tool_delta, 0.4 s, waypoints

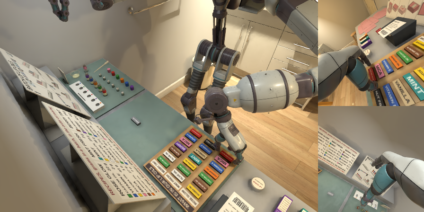R -277 236 710, 0 100 0, -71 0 -70, 119, tips 21 -13 152, 30 130 154, 6 130 155. L 251 729 419, 0 100 0, -67 0 74, 42, tips 21 -15 153, 22 -101 154, 9 -55 86. Camera 782, -3 71 70, 100 4 0

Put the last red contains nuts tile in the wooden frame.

R500500500 L478497430500500500499t500500500i500500500m500500506
